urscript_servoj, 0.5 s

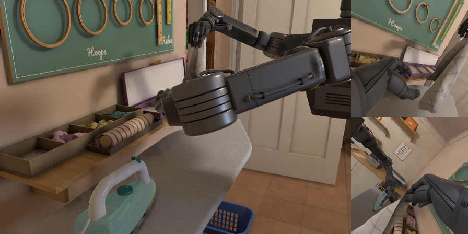R joints 79 42 -58 85 137 -69 -55, 515 -75 1284, -5 57 -82, -7 82 57, 0, tips 12 38 105, 18 43 106, 5 40 106, -10 38 103, -23 40 92. L joints 71 59 -92 110 41 2 102, 520 73 1113, -3 -92 -38, -98 10 -15, 44, tips 13 -11 105, 18 -68 105, 3 -68 105, -11 -69 103, -23 -70 92. Torso joints 833. Base. Camera 37 911 1366, 48 -82 -30, -87 -50 0
servoj([1.3821, 0.7400, -1.0156, 1.4909, 2.3920, -1.2022, -0.9582]) # right
rq_move(255) # right
set_thumb([0.012, 0.038, 0.105]) # right
set_index([0.018, 0.043, 0.106]) # right
set_middle([0.005, 0.040, 0.106]) # right
set_ring([-0.010, 0.038, 0.103]) # right
set_little([-0.023, 0.040, 0.092]) # right
servoj([1.2341, 1.0312, -1.6088, 1.9278, 0.7097, 0.0362, 1.7759]) # left
rq_move(115) # left
set_thumb([0.013, -0.011, 0.105]) # left
set_index([0.018, -0.068, 0.105]) # left
set_middle([0.003, -0.068, 0.105]) # left
set_ring([-0.011, -0.069, 0.103]) # left
set_little([-0.023, -0.070, 0.092]) # left
set_torso([0.833])
set_base([0.000, 0.000, 0.0000])

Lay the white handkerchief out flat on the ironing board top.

servoj([1.3823, 0.7400, -1.0155, 1.4918, 2.3920, -1.2023, -0.9580]) # right
set_thumb([0.017, 0.069, 0.089]) # right
set_index([0.016, 0.025, 0.097]) # right
set_middle([0.004, 0.030, 0.100]) # right
servoj([1.2049, 0.8497, -1.5625, 1.7766, 0.7402, 0.0333, 1.7892]) # left
rq_move(142) # left
set_thumb([0.013, -0.015, 0.105]) # left
set_index([0.018, -0.065, 0.105]) # left
set_middle([0.003, -0.066, 0.105]) # left
set_ring([-0.011, -0.067, 0.103]) # left
set_little([-0.023, -0.068, 0.091]) # left
